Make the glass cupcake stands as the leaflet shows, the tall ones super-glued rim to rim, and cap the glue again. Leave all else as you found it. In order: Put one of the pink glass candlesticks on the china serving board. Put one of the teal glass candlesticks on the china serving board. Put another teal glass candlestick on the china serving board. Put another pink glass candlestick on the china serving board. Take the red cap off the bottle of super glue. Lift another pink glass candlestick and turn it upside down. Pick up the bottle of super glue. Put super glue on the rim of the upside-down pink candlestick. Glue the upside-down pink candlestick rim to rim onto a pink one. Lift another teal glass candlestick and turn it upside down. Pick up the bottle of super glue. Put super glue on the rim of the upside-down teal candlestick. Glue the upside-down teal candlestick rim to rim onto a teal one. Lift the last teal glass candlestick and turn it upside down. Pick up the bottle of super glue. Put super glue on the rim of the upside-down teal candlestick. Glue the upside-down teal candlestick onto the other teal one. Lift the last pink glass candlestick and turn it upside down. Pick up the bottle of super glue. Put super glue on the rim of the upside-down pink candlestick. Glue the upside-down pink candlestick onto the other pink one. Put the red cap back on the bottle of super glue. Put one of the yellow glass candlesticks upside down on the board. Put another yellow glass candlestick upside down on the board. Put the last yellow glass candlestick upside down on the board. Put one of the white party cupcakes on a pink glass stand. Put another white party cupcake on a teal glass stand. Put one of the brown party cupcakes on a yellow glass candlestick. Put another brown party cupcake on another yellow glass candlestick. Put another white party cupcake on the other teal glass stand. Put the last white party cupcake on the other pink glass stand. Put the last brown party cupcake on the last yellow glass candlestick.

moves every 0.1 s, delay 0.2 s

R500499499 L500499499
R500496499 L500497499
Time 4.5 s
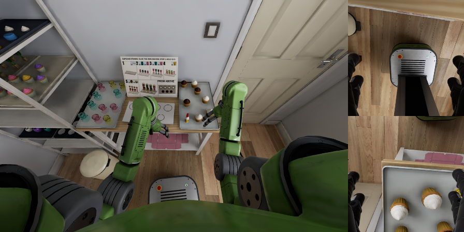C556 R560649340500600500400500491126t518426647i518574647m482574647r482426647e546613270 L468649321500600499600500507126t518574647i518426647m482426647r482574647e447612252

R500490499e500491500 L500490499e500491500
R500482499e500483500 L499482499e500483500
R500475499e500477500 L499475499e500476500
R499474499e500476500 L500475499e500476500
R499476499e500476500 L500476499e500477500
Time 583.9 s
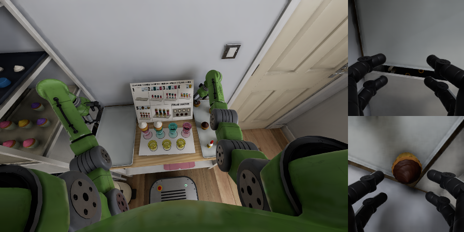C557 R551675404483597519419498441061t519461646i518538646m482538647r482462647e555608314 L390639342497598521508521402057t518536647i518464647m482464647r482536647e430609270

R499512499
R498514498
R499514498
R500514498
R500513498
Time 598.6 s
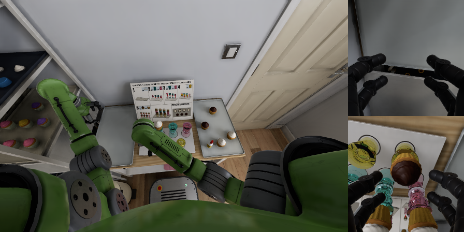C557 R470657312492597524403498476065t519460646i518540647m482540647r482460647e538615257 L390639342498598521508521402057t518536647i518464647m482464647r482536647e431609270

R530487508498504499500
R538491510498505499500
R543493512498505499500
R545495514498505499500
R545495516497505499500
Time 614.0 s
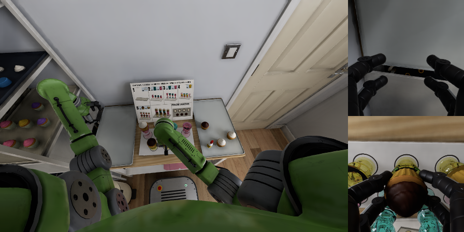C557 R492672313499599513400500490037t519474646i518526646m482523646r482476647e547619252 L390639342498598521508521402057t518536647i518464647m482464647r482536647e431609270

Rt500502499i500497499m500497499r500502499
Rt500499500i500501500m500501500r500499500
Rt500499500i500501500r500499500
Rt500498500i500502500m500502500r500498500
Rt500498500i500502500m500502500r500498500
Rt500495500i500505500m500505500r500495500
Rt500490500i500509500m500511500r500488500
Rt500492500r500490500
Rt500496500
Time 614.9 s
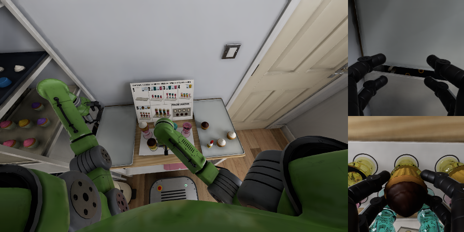C557 R492672313499599513400500490048t519467646i518532647m482529647r482470647e547619252 L390639342498598521508521402057t518536647i518464647m482464647r482536647e431609270

Ri500502500
Rm500502500
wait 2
R501498499
R501497499
R500495499
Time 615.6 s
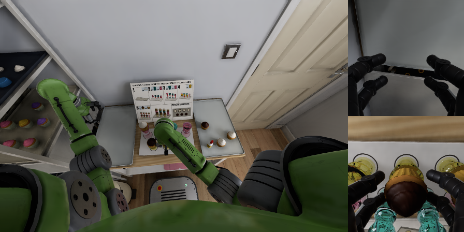C557 R492672313499599513400500490057t519463646i518537646m482537647r482463647e547619252 L390639342498598521508521402057t518536647i518464647m482464647r482536647e431609270

R500492499
R501490499
R502488499
R501486499
R501483499
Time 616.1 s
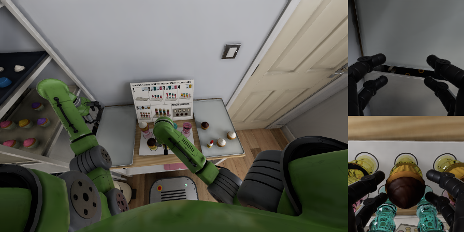C557 R492669313499599513400500490057t519463646i518537646m482537647r482463647e547617252 L390639342498598521508521402057t518536647i518464647m482464647r482536647e431609270

R501480499
R501478500
R503477502
R505477504
R511479511
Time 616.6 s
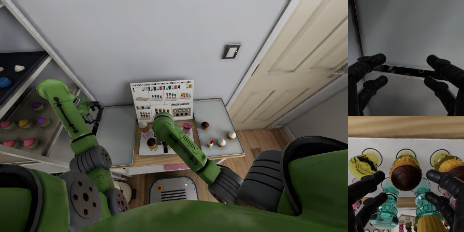C557 R492658313498599513400500490057t519463646i518537646m482537647r482463647e546613253 L390639342498598521508521402057t518536647i518464647m482464647r482536647e431609270

R517484518500501500500
R523490525
R527495530499502500500
R530497533
R532498534500502499500
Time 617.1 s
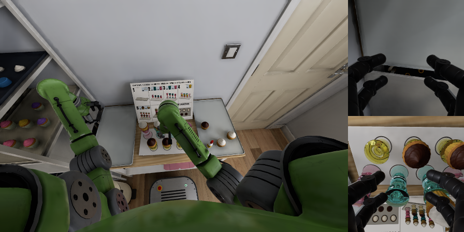C557 R500651322498599513400499491057t519463646i518537646m482537647r482463647e545611257 L390639342498598521508521402057t518536647i518464647m482464647r482536647e431609271

R532498534
R531498534501502500500
R532498533501502500500
R534499530
R538501526500502499500
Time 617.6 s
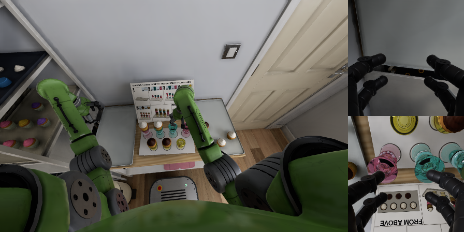C557 R516650340499599512400499495057t519463646i518537646m482537647r482463647e544611266 L390639342498598521508521402057t518536647i518464647m482464647r482536647e431609270

R542503521500503499500
R545503517500503500500
R549504515500503500500
R549503515501503499500
R548504514500503499500
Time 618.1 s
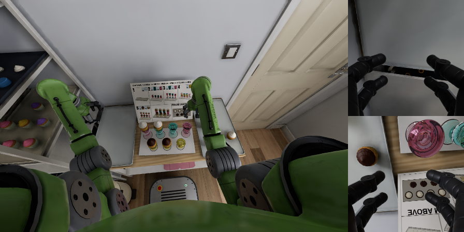C557 R537651353499599510400499499057t519463646i518537646m482537647r482463647e548611274 L390639342498598521508521402057t518536647i518464647m482464647r482536647e431609270

R546505513
R544507512500502499500
R541508509501502499500
R539508505
R537509503
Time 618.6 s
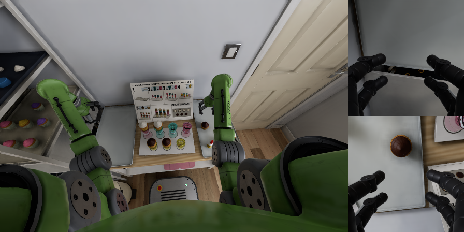C557 R561654360500600509400500503057t519463646i518537646m482537647r482463647e554612280 L390639342498598521508521402057t518536647i518464647m482464647r482536647e430609270

R535509502500501499500
R536509502
R536509502
R537510502
R536510501
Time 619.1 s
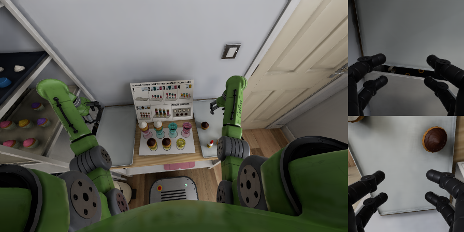C557 R581659362500600509400500504057t519463646i518537646m482537647r482463647e561613284 L390639342498598521508521402057t518536647i518464647m482464647r482536647e430609270

R533509501
R527507500
R519504500
R511502501
R505500501
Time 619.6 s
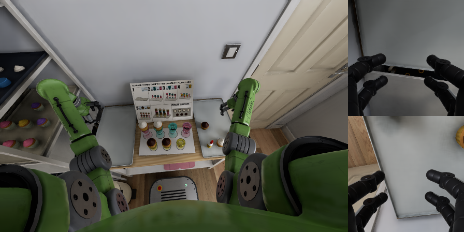C557 R597664363500600509400500504057t519463646i518537646m482537647r482463647e567614287 L390639342497598521508521402057t518536647i518464647m482464647r482536647e430609270

hold
hold
hold
hold
hold
R499500498
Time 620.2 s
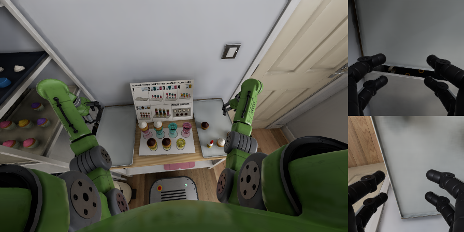C557 R600664363501600510400500504057t519463646i518537646m482537647r482463647e567614288 L390639342497598521508521402057t518536647i518464647m482464647r482536647e430609270

hold
R499499499
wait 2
B499500500
B491500500
B476500500
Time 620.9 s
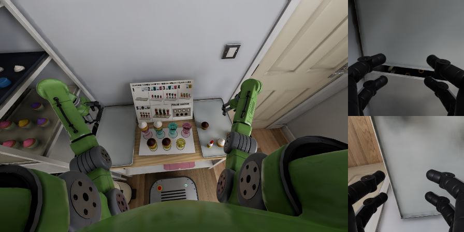C557 R599664363501600510400500504057t519463646i518537646m482537647r482463647e567614287 L390639342497598521508521402057t518536647i518464647m482464647r482536647e430609270

B460500500
B450500501
B445500501
B449500501
B458500500
